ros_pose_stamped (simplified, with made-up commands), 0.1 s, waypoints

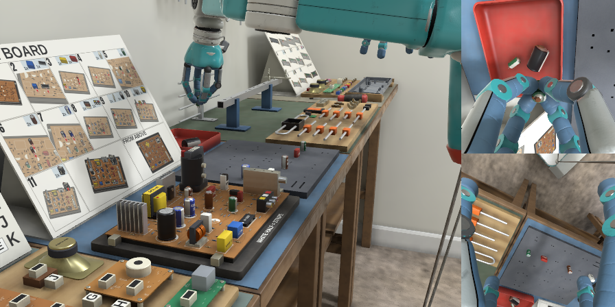R 286 49 211, 0 0 -100, 0 100 0, 126, tips 0 -73 123, 72 0 123, 0 72 123, -72 0 123. L 638 279 102, 20 -1 -98, -51 -86 -9, 7, tips 0 10 123, 9 0 123, 0 -10 124, -11 0 123. Base. Camera -154 1114 296, 62 -74 -27, -77 -64 0
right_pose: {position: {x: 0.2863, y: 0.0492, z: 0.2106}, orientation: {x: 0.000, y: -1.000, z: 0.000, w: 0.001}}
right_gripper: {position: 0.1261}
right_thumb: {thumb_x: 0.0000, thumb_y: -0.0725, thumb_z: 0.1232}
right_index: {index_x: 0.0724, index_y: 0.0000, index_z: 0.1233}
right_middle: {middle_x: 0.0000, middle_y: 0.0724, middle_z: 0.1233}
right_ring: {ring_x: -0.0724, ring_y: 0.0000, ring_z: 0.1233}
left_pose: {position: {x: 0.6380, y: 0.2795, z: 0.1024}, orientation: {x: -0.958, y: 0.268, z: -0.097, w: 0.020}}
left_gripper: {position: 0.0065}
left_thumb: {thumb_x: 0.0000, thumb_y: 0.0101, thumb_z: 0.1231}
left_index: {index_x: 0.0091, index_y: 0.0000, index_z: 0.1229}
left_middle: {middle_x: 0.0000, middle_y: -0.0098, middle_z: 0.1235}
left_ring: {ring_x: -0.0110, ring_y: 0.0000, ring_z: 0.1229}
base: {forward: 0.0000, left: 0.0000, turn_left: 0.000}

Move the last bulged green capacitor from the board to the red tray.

right_pose: {position: {x: 0.2860, y: 0.0492, z: 0.2108}, orientation: {x: 0.000, y: -1.000, z: 0.000, w: 0.000}}
left_pose: {position: {x: 0.6778, y: 0.2476, z: 0.0324}, orientation: {x: -0.920, y: 0.375, z: -0.110, w: 0.036}}
left_gripper: {position: 0.0000}
left_thumb: {thumb_x: 0.0000, thumb_y: -0.0039, thumb_z: 0.1151}
left_index: {index_x: -0.0092, index_y: 0.0000, index_z: 0.1108}
left_middle: {middle_x: -0.0020, middle_y: 0.0103, middle_z: 0.1105}
left_ring: {ring_x: 0.0089, ring_y: 0.0010, ring_z: 0.1108}
